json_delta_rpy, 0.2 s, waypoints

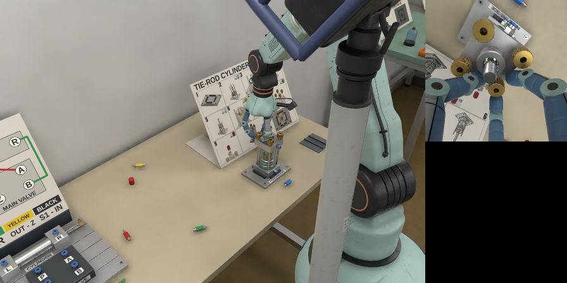R 430 -79 158, 0 0 -100, -22 98 0, 27, tips 0 -22 146, 19 11 146, -19 11 147. Base. Camera -307 653 916, 64 -47 -61, -60 -80 0

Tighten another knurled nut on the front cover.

{"arm": {"position": {"x": 0.0, "y": 0.0, "z": 2.0}, "rotation": {"roll": 0.0, "pitch": 0.0, "yaw": 14.5}, "grip": 0.20, "thumb": {"thumb_x": 0.0, "thumb_y": -0.1, "thumb_z": 0.0}, "index": {"index_x": 0.1, "index_y": 0.1, "index_z": 0.0}, "middle": {"middle_x": 0.3, "middle_y": 0.0, "middle_z": -0.4}}, "base": {"forward": -0.1, "left": 0.0, "turn_left": 0.0}}
